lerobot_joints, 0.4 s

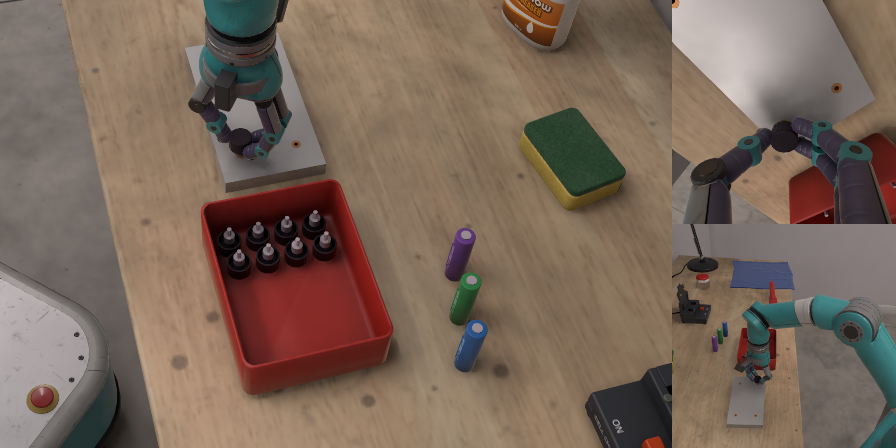R joints 76 37 80 -21 74 -16, 171 -439 43, 0 0 -100, 17 -99 0, 15, tips 0 -16 122, 10 13 123, -10 13 123. Torso joints 530. Camera -379 -769 832, 53 21 -82, 47 -88 8
{"j1.pos": 75.6, "j2.pos": 36.9, "j3.pos": 80.1, "j4.pos": -21.0, "j5.pos": 74.1, "j6.pos": -15.7, "grip.pos": 14, "thumb_x.pos": 0.0, "thumb_y.pos": -15.9, "thumb_z.pos": 121.9, "index_x.pos": 9.7, "index_y.pos": 12.9, "index_z.pos": 122.7, "middle_x.pos": -9.7, "middle_y.pos": 13.5, "middle_z.pos": 122.9, "t1.pos": 530.0}

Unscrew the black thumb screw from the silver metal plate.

{"j1.pos": 75.7, "j2.pos": 37.0, "j3.pos": 79.8, "j4.pos": -20.9, "j5.pos": 74.3, "j6.pos": -68.9, "grip.pos": 0, "thumb_x.pos": 0.0, "thumb_y.pos": -8.6, "thumb_z.pos": 119.3, "index_x.pos": 9.7, "index_y.pos": 9.5, "index_z.pos": 121.5, "middle_x.pos": -9.7, "middle_y.pos": 9.0, "middle_z.pos": 121.3, "t1.pos": 530.0}
